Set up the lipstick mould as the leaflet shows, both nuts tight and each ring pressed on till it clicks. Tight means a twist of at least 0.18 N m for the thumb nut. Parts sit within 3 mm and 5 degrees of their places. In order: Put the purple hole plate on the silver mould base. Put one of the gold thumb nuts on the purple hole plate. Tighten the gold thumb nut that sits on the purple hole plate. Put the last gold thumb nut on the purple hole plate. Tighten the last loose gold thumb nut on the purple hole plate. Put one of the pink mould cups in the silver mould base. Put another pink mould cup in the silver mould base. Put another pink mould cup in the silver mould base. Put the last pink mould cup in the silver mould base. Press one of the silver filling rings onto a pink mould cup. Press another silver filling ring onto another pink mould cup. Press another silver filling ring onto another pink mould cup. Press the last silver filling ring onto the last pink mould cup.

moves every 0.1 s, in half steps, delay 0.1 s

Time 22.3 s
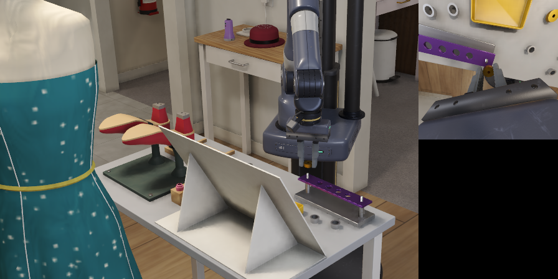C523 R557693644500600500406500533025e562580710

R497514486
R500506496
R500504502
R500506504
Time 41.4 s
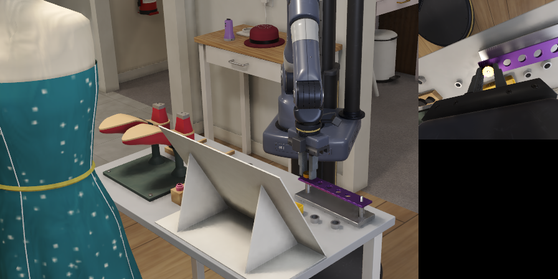C523 R557699642500600500553500415025e562583704

R500498500500608500500
R500498500500604500500
R498498500500608500500
R498498502500606500500
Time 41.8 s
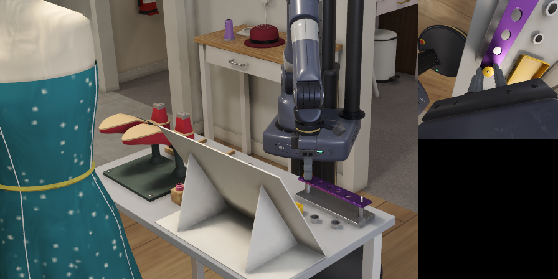C523 R557699642500600500474500403025e562584704

R500500502500606500500
R500500502500606500500
R500500502500598500500
R500500504500580500500
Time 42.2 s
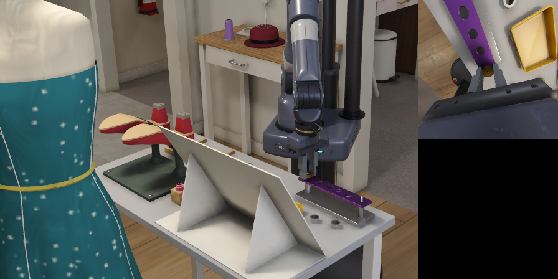C523 R557699642500600500412500452025e562584704

R500500504500552500500
R500500504500524500500
hold
hold
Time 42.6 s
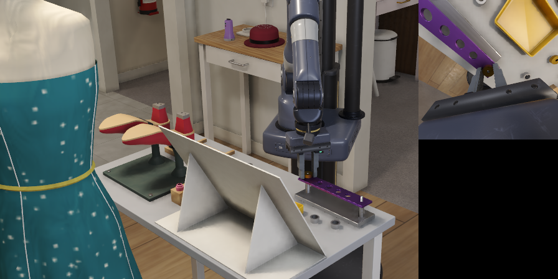C523 R557699642500600500402500482025e562583704

R500500504500498500514
R500500504500498500509
hold
hold
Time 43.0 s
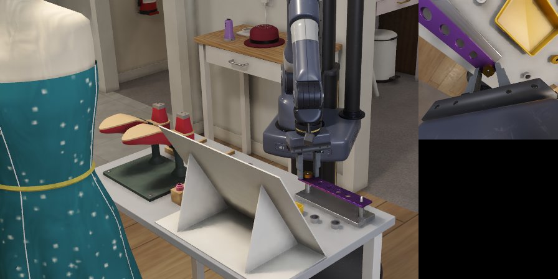C523 R557700642500600500402500482034e562583704

R500498500500496500500
R500498500500472500500
R498500500500444500500
R498500502500420500500
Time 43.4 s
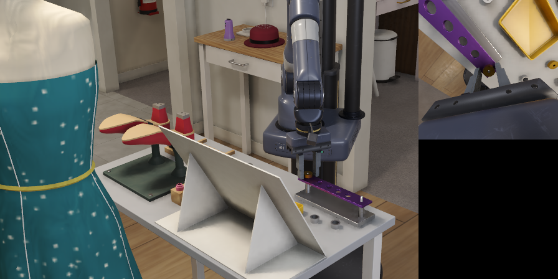C523 R557699642500600500406500467034e562584704

R498500502500404500500
R498498502500394500500
R498498502500394500500
R500498502500394500500
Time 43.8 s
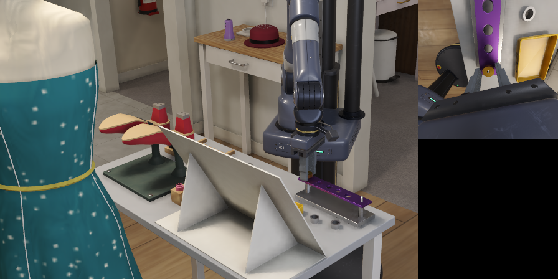C523 R557700642500600500452500413034e562584704

R500500502500394500500
R500500502500392498500
R498498502500394498500
R498498502500392500500
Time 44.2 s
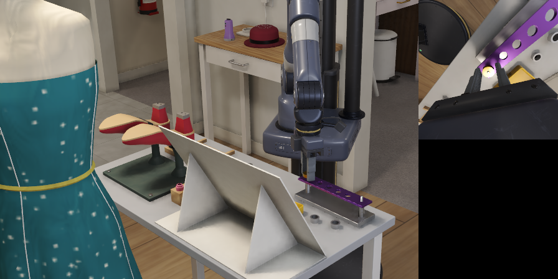C523 R557700642500600500530500405034e562584704

R500498500500394500500
R500500500500396500500
R498500502500392500500
R498500502500394500500
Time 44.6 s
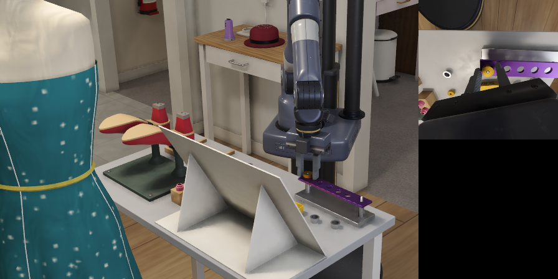C523 R557700642500600500590500456034e562584704

R500498500500394500500
R500498500500392500500
R500498502500394500500
R498498502500392500500
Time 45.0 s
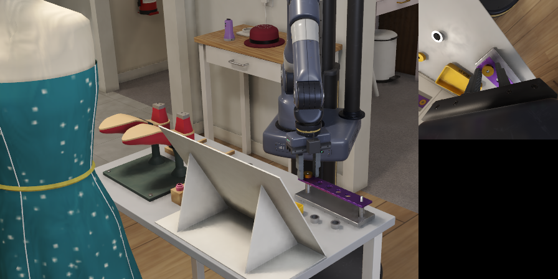C523 R557700642500600500594500535034e562584704

R498498500500394500500
R498500500500394500500
R500500502500394500500
R500500502500394500500
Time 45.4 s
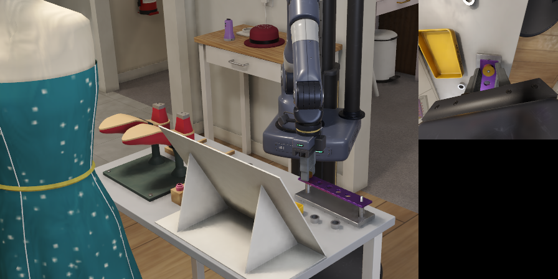C523 R557700642500600500540500592034e562584704

R500498502500394500500
R500498502500394500500
R500498502500394500500
R498498502500394500500
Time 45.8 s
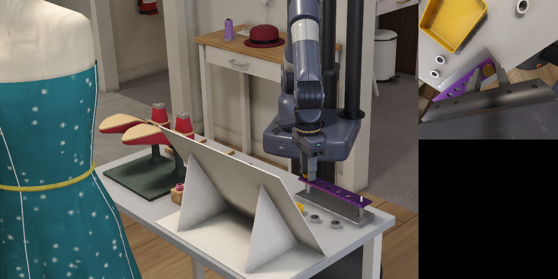C523 R557699642500600500460500592034e562584704

R498498502500398500500
R498498502500414498500
R498500502500432498500
R498500500500462500500
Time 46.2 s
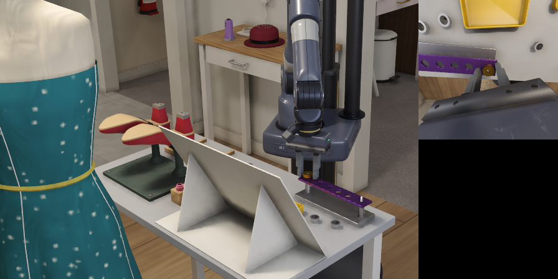C523 R557699642500600500410500544034e562584704

hold
R500498502
hold
hold
hold
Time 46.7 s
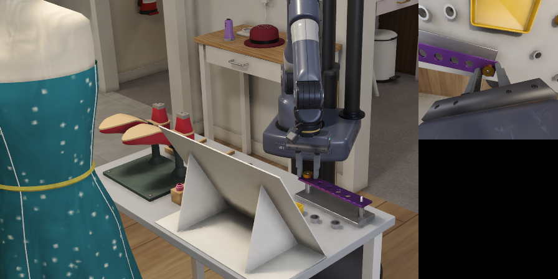C523 R557699642500600500406500534034e562584704

R498498502498500500486
hold
hold
R500500500
R500500500500514500500
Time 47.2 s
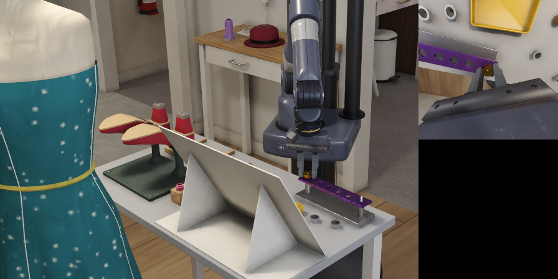C523 R557699642500600500406500534025e562583704

R500498500500540500494
R500498500500568500500
R500498500500590500500
R500500500500600500500
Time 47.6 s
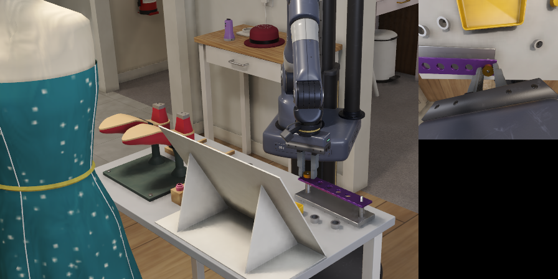C523 R557699642500600500420500560025e562583704

R500500500500608500500
R500500500500606500500
R500500500500608500500
R500500500500606500500
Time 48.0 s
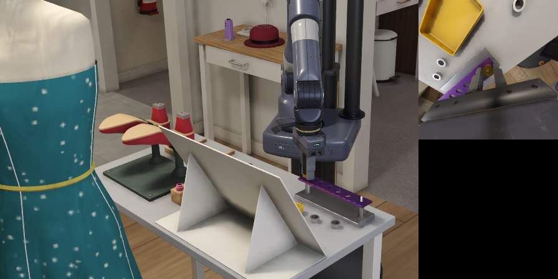C523 R557699642500600500485500599025e562584704

R500500500500604500500
R500500500500608500500
R500500500500606500500
R500500502498608500500
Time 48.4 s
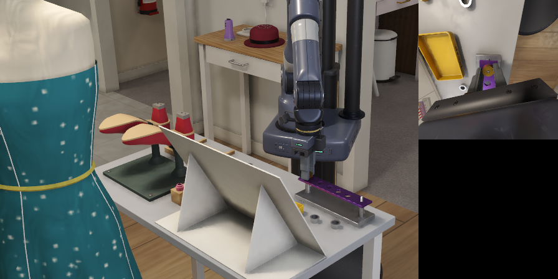C523 R557699642500600500561500579025e562584704

R500500502498606500500
R500500502500608500500
R500500502500608500500
R500498502500604500500
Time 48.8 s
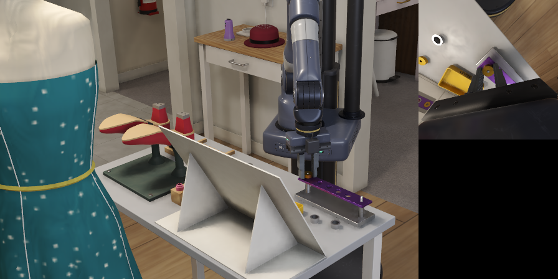C523 R557699642500600500600500509025e562584704

R500498502500608500500
R500498502500606500500
R500498502500606500500
R500500502500606500500
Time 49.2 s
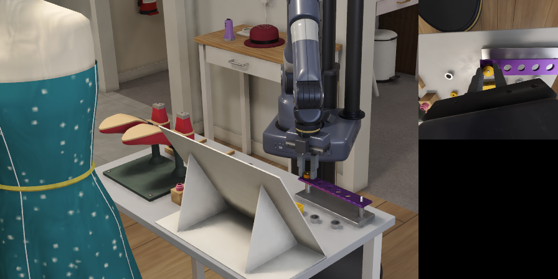C523 R557699642500600500575500434025e562584704

R500500502500608500500
R500500502500606500500
R500500502500608500500
R500500500500608500500
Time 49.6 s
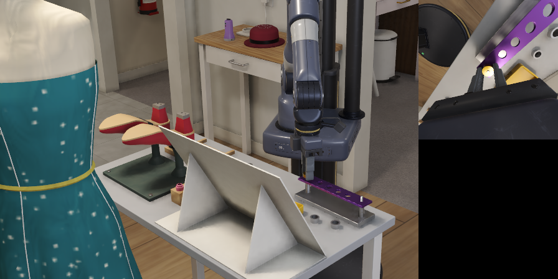C523 R557699642500600500505500400025e562584704

R498500502500606500500
R498500502500604500500
R498500502500608500500
R498500502500598500500
